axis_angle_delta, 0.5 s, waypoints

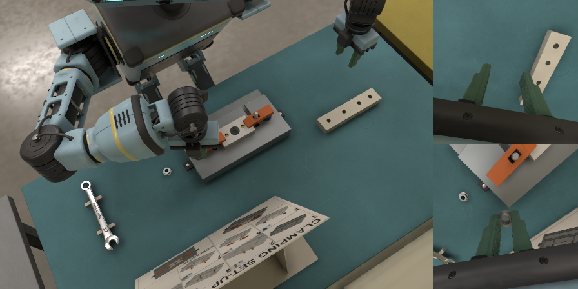R 463 -127 146, 0 -1 -100, 51 86 0, 16. L 420 370 131, 0 0 -100, 100 2 0, 42. Base. Camera 850 -239 1002, -40 17 -90, 51 86 -6

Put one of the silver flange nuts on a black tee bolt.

right position: -3.0 14.1 -0.4; rotation: 0.00 0.00 1.00 55.6; gripper: 1.2
left position: 0.0 0.0 0.0; rotation: -0.73 -0.68 -0.01 0.1
base: 0.0 0.0 0.0
